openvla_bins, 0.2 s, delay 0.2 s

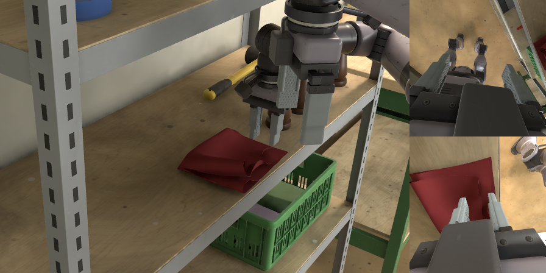R 127 -3 1292, -5 87 48, 84 30 -45, 36. L 124 -27 803, -5 87 48, -18 -48 86, 94. Camera 1621, 5 -87 -48

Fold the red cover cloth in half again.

128 135 132 128 128 128 98 128 128 128 128 128 128 255
